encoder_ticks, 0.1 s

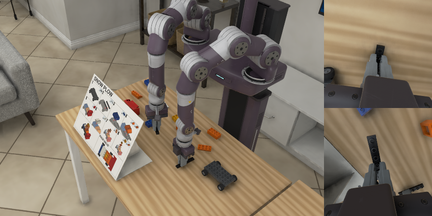R joints -19 56 28 97 9 -1 123, 369 -81 92, 0 0 -100, -92 40 0, 9. L joints -15 65 38 80 0 -3 11, 365 109 19, 0 0 -100, -6 -100 0, 9. Torso joints 833. Base. Camera 1065 846 1159, -48 -61 -63, -79 61 1
1828,2685,2368,3146,2156,2039,3451,9,1880,2787,2477,2959,2049,2014,2176,9,833,0,0,2048

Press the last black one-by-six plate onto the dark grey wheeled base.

1827,2689,2358,3153,2160,2037,3448,0,1883,2764,2479,2977,2044,2018,2184,0,833,0,0,2048
